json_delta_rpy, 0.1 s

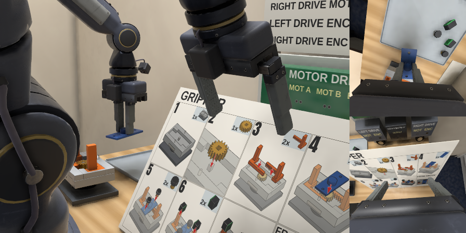R 352 -240 272, 42 0 -91, -1 -100 0, 110. L 459 246 134, 0 0 -100, 26 -97 0, 23. Base. Camera -29 -571 379, 61 76 -22, 79 -62 1

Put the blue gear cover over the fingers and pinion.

{"left": {"position": {"x": -8.8, "y": 0.3, "z": 0.6}, "rotation": {"roll": 0.1, "pitch": 0.0, "yaw": -3.5}, "grip": 0.00}}
